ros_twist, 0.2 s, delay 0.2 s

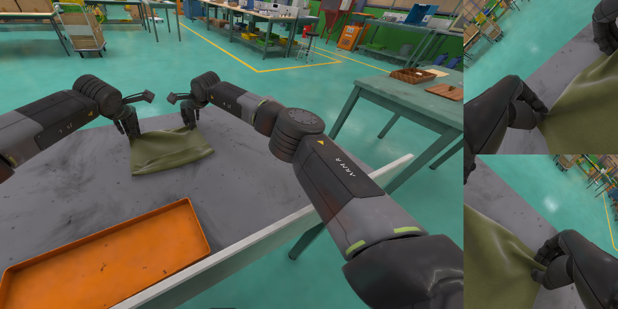R 758 -136 15, 1 4 -100, 97 23 2, 11, tips 15 32 125, 21 59 125, 4 57 125, -12 60 121, -28 58 109. L 734 51 37, 3 -5 -100, -100 7 -3, 0, tips 7 -40 124, 18 -48 124, 3 -54 127, -12 -47 122, -28 -48 109. Base. Camera 151 -35 428, 65 -32 -69, -39 -92 6

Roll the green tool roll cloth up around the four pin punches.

right_twist: {linear: {x: -0.003, y: 0.000, z: 0.000}, angular: {x: 0.00, y: 0.00, z: 0.00}}
right_gripper: {position: 0.000}
right_thumb: {thumb_x: 0.001, thumb_y: 0.015, thumb_z: 0.001}
right_index: {index_x: 0.000, index_y: -0.015, index_z: 0.000}
right_middle: {middle_x: 0.000, middle_y: -0.016, middle_z: 0.000}
right_ring: {ring_x: 0.000, ring_y: -0.015, ring_z: 0.000}
right_little: {little_x: 0.004, little_y: -0.016, little_z: 0.000}
left_twist: {linear: {x: 0.000, y: 0.000, z: 0.000}, angular: {x: 0.00, y: 0.00, z: 0.00}}
left_gripper: {position: 0.000}
left_thumb: {thumb_x: 0.000, thumb_y: 0.000, thumb_z: 0.000}
left_index: {index_x: 0.000, index_y: 0.000, index_z: 0.000}
left_middle: {middle_x: 0.000, middle_y: 0.000, middle_z: 0.000}
left_ring: {ring_x: 0.000, ring_y: 0.000, ring_z: 0.000}
left_little: {little_x: 0.000, little_y: 0.000, little_z: 0.000}
cmd_vel: {linear: {x: 0.000, y: 0.000}, angular: {z: 0.00}}
